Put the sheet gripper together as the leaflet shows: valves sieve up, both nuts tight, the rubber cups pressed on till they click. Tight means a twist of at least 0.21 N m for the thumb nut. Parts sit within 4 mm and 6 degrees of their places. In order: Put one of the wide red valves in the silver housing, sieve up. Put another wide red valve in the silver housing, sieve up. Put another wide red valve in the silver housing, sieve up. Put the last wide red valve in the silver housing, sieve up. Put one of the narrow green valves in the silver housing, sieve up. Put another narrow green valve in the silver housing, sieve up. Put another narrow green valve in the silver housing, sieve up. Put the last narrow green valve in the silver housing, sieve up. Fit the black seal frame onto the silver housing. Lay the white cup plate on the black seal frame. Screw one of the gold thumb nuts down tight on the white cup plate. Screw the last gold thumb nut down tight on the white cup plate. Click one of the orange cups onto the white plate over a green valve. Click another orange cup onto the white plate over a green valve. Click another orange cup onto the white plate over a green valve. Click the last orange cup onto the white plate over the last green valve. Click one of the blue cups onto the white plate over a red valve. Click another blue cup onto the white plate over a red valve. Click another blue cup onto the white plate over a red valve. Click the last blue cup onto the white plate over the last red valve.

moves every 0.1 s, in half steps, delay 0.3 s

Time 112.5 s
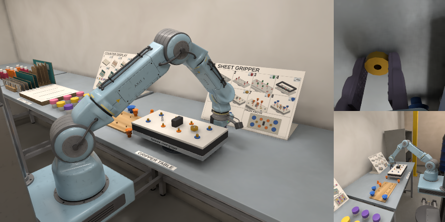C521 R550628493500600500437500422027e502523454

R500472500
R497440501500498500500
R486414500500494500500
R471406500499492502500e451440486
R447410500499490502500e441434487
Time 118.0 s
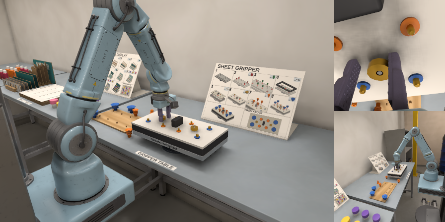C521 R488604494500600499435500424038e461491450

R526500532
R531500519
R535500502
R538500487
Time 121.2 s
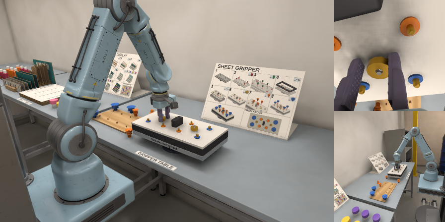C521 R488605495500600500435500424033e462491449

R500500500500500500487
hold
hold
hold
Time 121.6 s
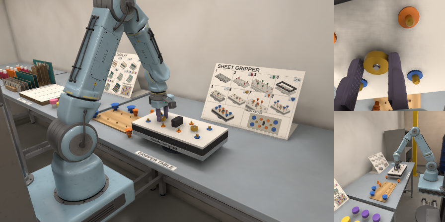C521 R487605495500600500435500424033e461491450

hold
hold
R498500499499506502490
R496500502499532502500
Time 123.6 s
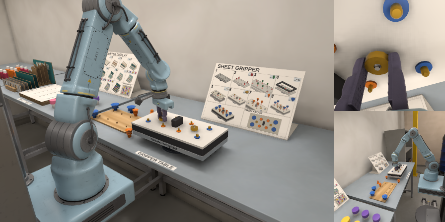C521 R487605501500600500444501583027e449493462

hold
hold
hold
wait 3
R499498502
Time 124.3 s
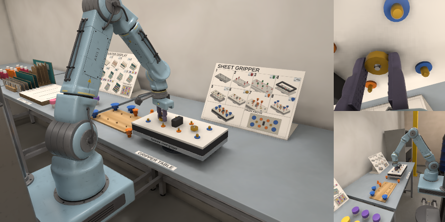C521 R487605501500600499443501582027e449493462

R498496503
R497480505
R498454503499498502504
R499426512
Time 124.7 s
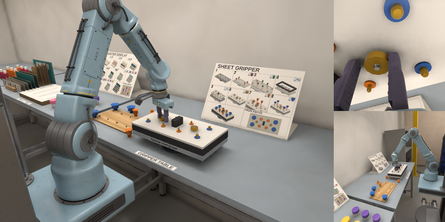C521 R487605501500600500442501582038e449493462

R499408526498498503500
R499408548496494507500
R497420568493490510500
R497442587489488512500
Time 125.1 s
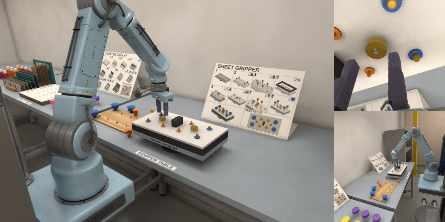C521 R487595502500600499441501581042e446490457

R496464599487488515500
R498504595487488515500
R499548584491490513500
R499582562494492508500
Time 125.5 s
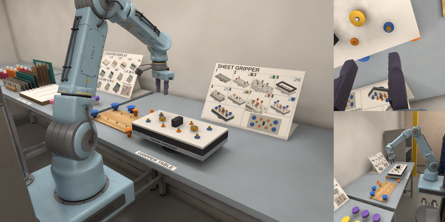C521 R486578516494600494437501577042e446491460

R499602540496494507500
R499610523497496505500
R498614513498498503500
R498600506499498502500
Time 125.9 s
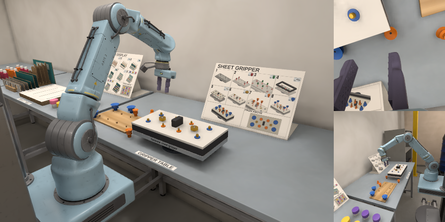C521 R486585534485598486431500572042e453504477

R502578501499498502500
R501548498
R500520500
hold
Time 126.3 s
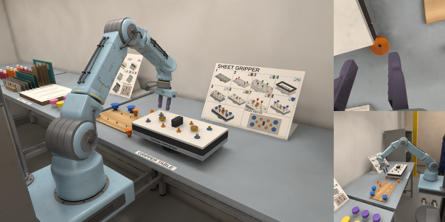C521 R486608537483597483429500570042e458515487

hold
R500502500
R502514501500502500500
R502526504500504500500
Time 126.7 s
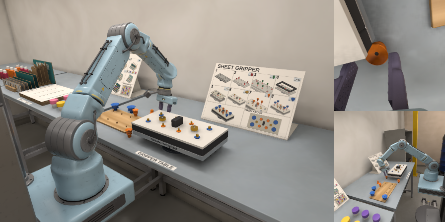C521 R486615537483597483429500570042e459518490

R502534501
R498534496e498516513
R497532493
R497530493500500500496
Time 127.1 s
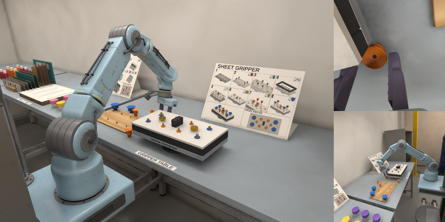C521 R486618538482597483430500571042e460520491

R502518494
R503506495500500500480
R503498495
R503498495
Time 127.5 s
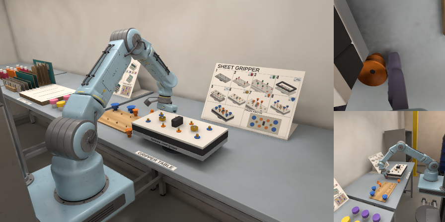C521 R486625536482597483430500572039e460523493

R505500496
R504500498
hold
R500498500500500500494
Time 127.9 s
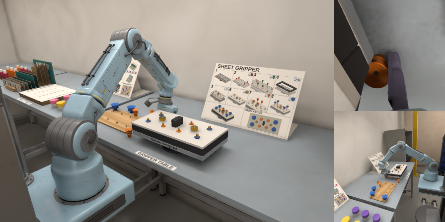C521 R486625535482597483430500571028e460523493

hold
R500500500
hold
hold
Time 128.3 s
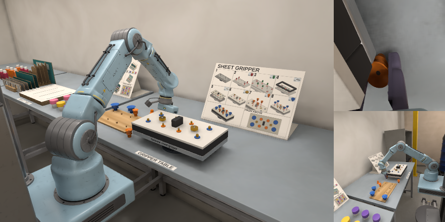C521 R487625535482597483430500571024e461523492

R503476502
R507450504500498500500
R505424503500494500500
R504410498498492499500
R505404486498490499500
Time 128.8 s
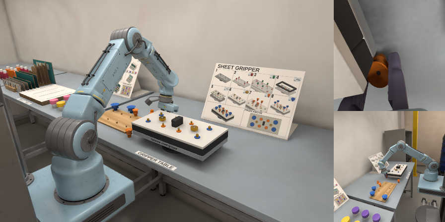C521 R487621536482597483430500571024e461522492

R509410470499490502500
R519426447499484502500
R525444428500480500500
R528470415500480500500
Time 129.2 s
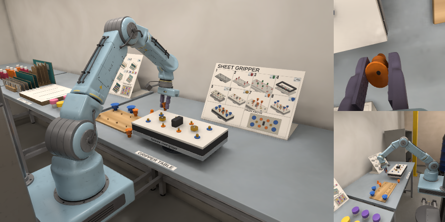C521 R489602534484597482425500567024e458513485

R533490409500482500500
R534504407498482499500
R531512412498482499500
R523520434500484500500
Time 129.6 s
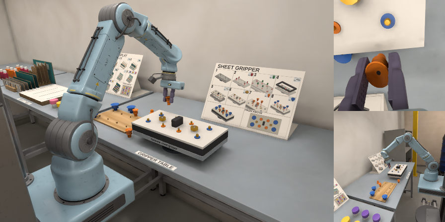C521 R494592517486597480417500556024e458502473

R514526461500488500500
R507518483
R502508494498498499500
hold
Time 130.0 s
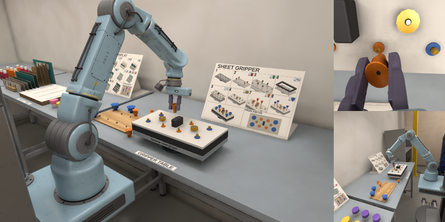C521 R499595502488597478411500546024e460497465

R499500502
R499500502500500500490
R500500500500500500490
R500500500500500500490
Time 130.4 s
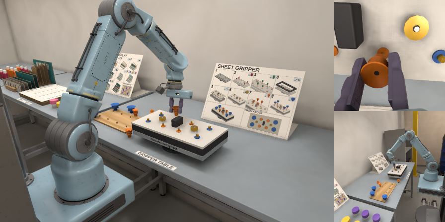C521 R500597499489597477410500543029e460498465

hold
hold
hold
R497502501504500505500
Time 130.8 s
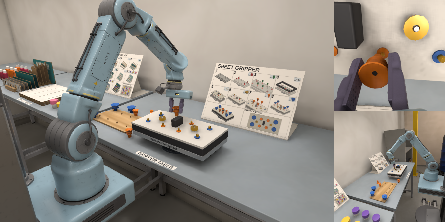C521 R500597499489597477410500543032e460498465

R495504504506500506500
R497504501504500505500
R497506501
R500510500
R500514500
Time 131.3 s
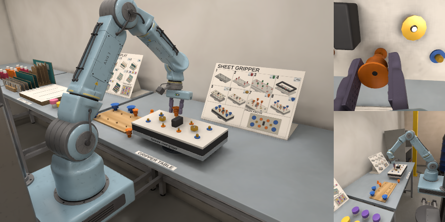C521 R499598500487597480410497543032e461498464

R500518500
R500522500
R500520500
R500518500
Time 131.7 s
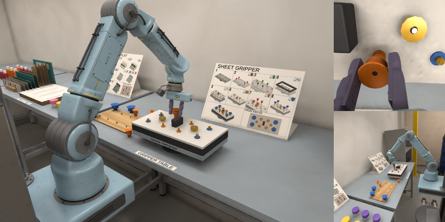C521 R499600500486597480410496543032e462498465

R501520498
hold
R499508497
R499496497
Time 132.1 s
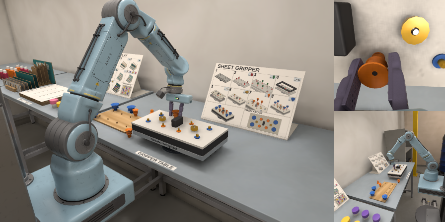C521 R499602500487597480410497543032e463499466

R499494497
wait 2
R499496497500500500510
R498498499
R496496499
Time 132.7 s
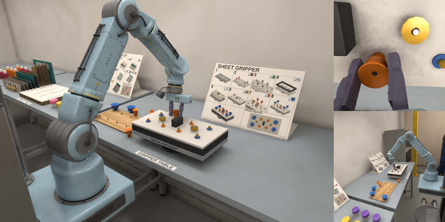C521 R499602500486597480410496543032e462499465

R493492503
R495472504
R497448505
R487426515503498499500
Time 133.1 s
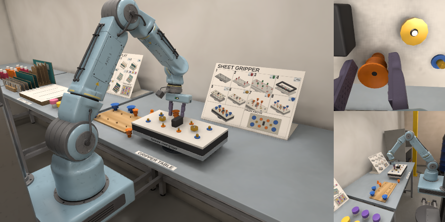C521 R499601500486597480410496543042e462499465

R471420531506496499500
R451440554508494496500
R437466571508492496500
R429490580506492494500
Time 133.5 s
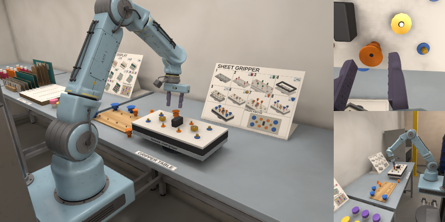C521 R496589503487597481409496542042e458495462

R429506583506494494500
R428516582507496497500
R428522582507496497500e471520546
R429524580507494497500e469524549
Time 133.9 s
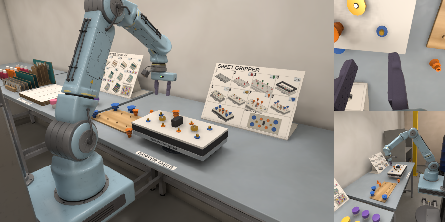C521 R485582516491599485407497538042e451493462

R428526582507494497500
R429526580507496497500
R430530578507496497500
R435540574509494497500
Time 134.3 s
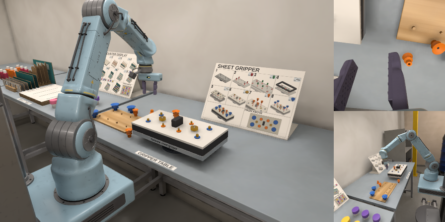C521 R469586534495599490406498534042e445498472

R437552571509494497500
R447566561507494497500
R457580548507494497500
R475576529
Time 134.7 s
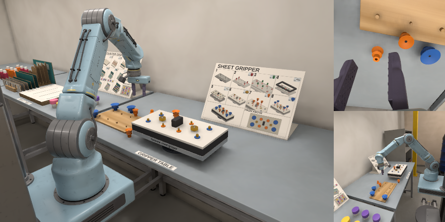C521 R453595553498600495404499529042e439505483

R489562512504498498500
R501534503
hold
hold
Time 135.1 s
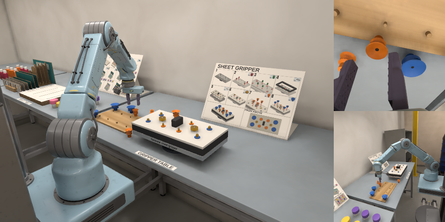C521 R445611562500600499403500526042e436515493

R500500500
R502504501
R504518508
R508534513
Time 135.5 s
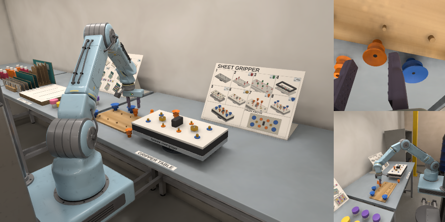C521 R445613562500600500403500526042e435517495

R508544510
R506540502500500500496
R504524498
R504508498502500501482
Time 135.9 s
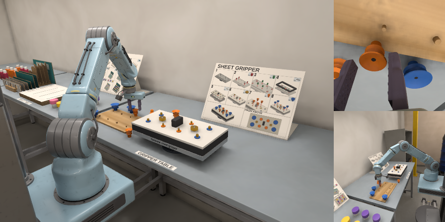C521 R446617564500600500403500526042e436520497

R506500499
R506500499500500500500
R504500498
R504500498
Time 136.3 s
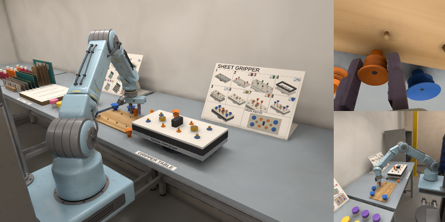C521 R447623564500600500403500526033e437523499

hold
R502500501500500500494
hold
hold
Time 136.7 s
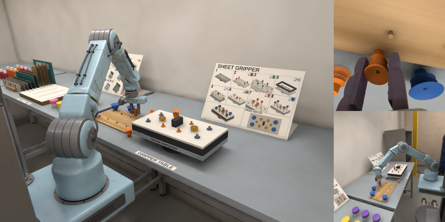C521 R448623563500600500403500526025e438523499

hold
hold
R501474498500502500507
R502446494500504500500
R510426478500508500500
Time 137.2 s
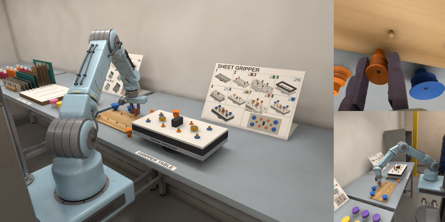C521 R448623564500600500403500526023e438523499

R520422460500514500500
R533430440500518500506
R540446426500518500500
R544462417497516501500
